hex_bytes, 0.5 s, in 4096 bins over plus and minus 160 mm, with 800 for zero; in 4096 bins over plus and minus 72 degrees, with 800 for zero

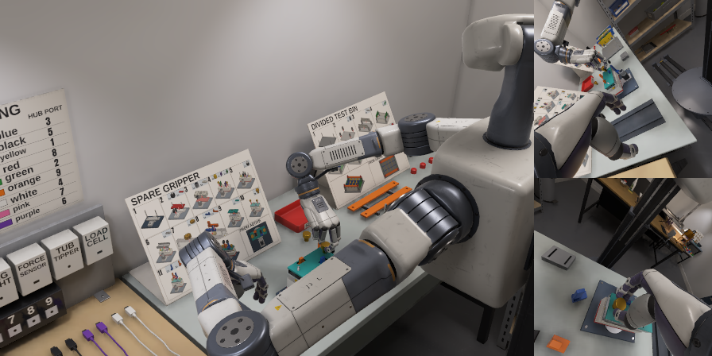R 158 928 1269, 1 100 0, 55 0 -83, 18, tips 15 30 125, 24 62 126, 7 63 125, -10 42 56, -22 41 51. L -44 891 985, 0 100 0, -66 0 -75, 67, tips 15 -6 124, 24 -88 126, 7 -88 126, -10 -40 66, -22 -39 59. Base. Camera 1059, 0 50 87, 100 0 0

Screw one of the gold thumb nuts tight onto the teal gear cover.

80680681B8027FCD34F858008008008008008008008008008008008008008008008008008008008008004C7800800800800800800800800800800800800800800800800800800
